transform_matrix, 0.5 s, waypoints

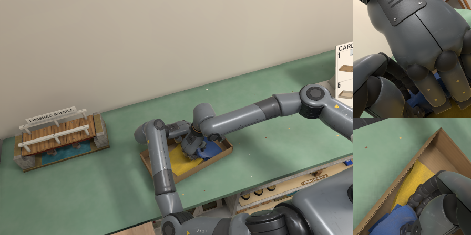R 510 207 46, 15 -35 -93, -12 92 -37, 20, tips 17 29 124, 25 65 125, 6 65 125, -14 65 121. L 583 216 47, 2 -37 -93, -12 92 -37, 20, tips 17 -28 123, 25 -65 125, 6 -65 124, -14 -65 121. Camera -50 464 1027, 60 -19 -77, -38 -92 -7
right matrix: -0.982 -0.119 0.145 0.510 -0.163 0.922 -0.351 0.207 -0.092 -0.368 -0.925 0.046; gripper: 0.020; thumb: 0.017 0.029 0.124; index: 0.025 0.065 0.125; middle: 0.006 0.065 0.125; ring: -0.014 0.065 0.121
left matrix: -0.993 -0.118 0.017 0.583 -0.116 0.920 -0.374 0.216 0.029 -0.374 -0.927 0.047; gripper: 0.020; thumb: 0.017 -0.028 0.123; index: 0.025 -0.065 0.125; middle: 0.006 -0.065 0.124; ring: -0.014 -0.065 0.121

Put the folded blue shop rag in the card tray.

right matrix: -0.984 -0.122 0.132 0.508 -0.147 0.969 -0.199 0.219 -0.104 -0.215 -0.971 0.119; ring: -0.015 0.065 0.121
left matrix: -0.992 -0.126 -0.004 0.583 -0.122 0.969 -0.217 0.227 0.031 -0.215 -0.976 0.116; gripper: 0.021; thumb: 0.017 -0.028 0.124
